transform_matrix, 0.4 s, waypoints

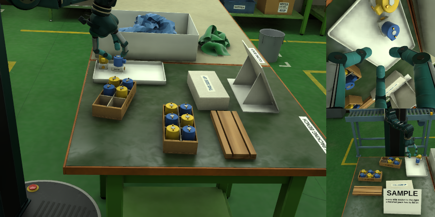R 270 217 99, 29 33 -90, 76 50 42, 39, tips 0 -28 152, 24 14 152, -24 14 152. Base. Camera 570 -986 586, -9 87 -49, 99 14 7
matrix: -0.588 0.755 0.289 0.270 0.802 0.500 0.327 0.217 0.102 0.424 -0.900 0.099; gripper: 0.039; thumb: 0.000 -0.028 0.152; index: 0.024 0.014 0.152; middle: -0.024 0.014 0.152
base: 0.000 0.000 0.000

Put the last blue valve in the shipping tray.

matrix: -0.221 0.959 0.175 0.265 0.954 0.176 0.243 0.260 0.202 0.221 -0.954 0.093; thumb: 0.000 -0.027 0.152
